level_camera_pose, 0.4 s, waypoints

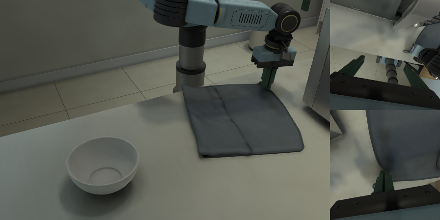R 303 585 948, -6 100 -1, -97 -7 -25, 2. L 451 371 1050, 0 100 0, -91 0 -43, 110. Camera 1621, 0 58 81, 100 0 0
R576646487494600499403493475002 L613593513500600500409500457110

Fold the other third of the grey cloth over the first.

R572636486494600499404494474000 L613593512
